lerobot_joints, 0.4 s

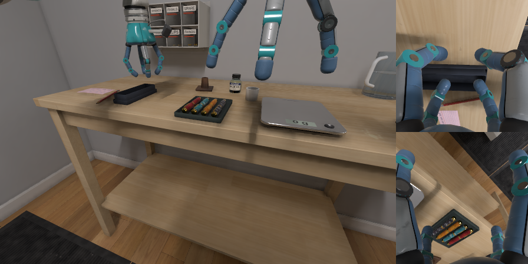R joints 87 14 -51 84 81 -111 -6, 418 29 154, 0 0 -100, 0 100 0, 126, tips 0 -73 123, 72 0 123, 0 72 123, -72 0 123. L joints 77 48 -53 53 -102 96 -118, 616 367 99, 6 0 -100, -71 -70 -4, 48, tips 0 29 123, 32 0 123, 0 -32 123, -32 0 123. Torso joints 412. Head 20 28. Camera 163 31 176, 83 30 -47, 34 -94 0
{"right_j1.pos": 87.1, "right_j2.pos": 13.7, "right_j3.pos": -51.2, "right_j4.pos": 83.8, "right_j5.pos": 81.4, "right_j6.pos": -110.9, "right_j7.pos": -6.4, "right_grip.pos": 100, "right_thumb_x.pos": 0.0, "right_thumb_y.pos": -72.5, "right_thumb_z.pos": 123.2, "right_index_x.pos": 72.4, "right_index_y.pos": 0.0, "right_index_z.pos": 123.3, "right_middle_x.pos": 0.0, "right_middle_y.pos": 72.4, "right_middle_z.pos": 123.3, "right_ring_x.pos": -72.4, "right_ring_y.pos": 0.0, "right_ring_z.pos": 123.3, "left_j1.pos": 76.8, "left_j2.pos": 48.4, "left_j3.pos": -53.3, "left_j4.pos": 52.7, "left_j5.pos": -102.4, "left_j6.pos": 95.8, "left_j7.pos": -117.6, "left_grip.pos": 38, "left_thumb_x.pos": 0.0, "left_thumb_y.pos": 29.5, "left_thumb_z.pos": 123.3, "left_index_x.pos": 31.7, "left_index_y.pos": 0.0, "left_index_z.pos": 123.3, "left_middle_x.pos": 0.0, "left_middle_y.pos": -31.5, "left_middle_z.pos": 123.4, "left_ring_x.pos": -31.5, "left_ring_y.pos": 0.0, "left_ring_z.pos": 123.1, "t1.pos": 411.7, "pan.pos": 20.0, "tilt.pos": 28.0}

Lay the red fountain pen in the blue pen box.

{"right_j1.pos": 87.1, "right_j2.pos": 13.7, "right_j3.pos": -51.3, "right_j4.pos": 83.9, "right_j5.pos": 81.4, "right_j6.pos": -110.9, "right_j7.pos": -6.3, "right_grip.pos": 100, "right_thumb_x.pos": 0.0, "right_thumb_y.pos": -72.5, "right_thumb_z.pos": 123.2, "right_index_x.pos": 72.3, "right_index_y.pos": 0.0, "right_index_z.pos": 123.3, "right_middle_x.pos": 0.0, "right_middle_y.pos": 72.3, "right_middle_z.pos": 123.3, "right_ring_x.pos": -72.3, "right_ring_y.pos": 0.0, "right_ring_z.pos": 123.3, "left_j1.pos": 79.1, "left_j2.pos": 41.4, "left_j3.pos": -54.9, "left_j4.pos": 57.5, "left_j5.pos": -102.5, "left_j6.pos": 96.3, "left_j7.pos": -105.3, "left_grip.pos": 21, "left_thumb_x.pos": 0.0, "left_thumb_y.pos": 18.8, "left_thumb_z.pos": 123.4, "left_index_x.pos": 19.2, "left_index_y.pos": 0.0, "left_index_z.pos": 123.4, "left_middle_x.pos": 0.0, "left_middle_y.pos": -19.0, "left_middle_z.pos": 123.5, "left_ring_x.pos": -20.2, "left_ring_y.pos": 0.0, "left_ring_z.pos": 123.2, "t1.pos": 411.9, "pan.pos": 19.8, "tilt.pos": 28.0}
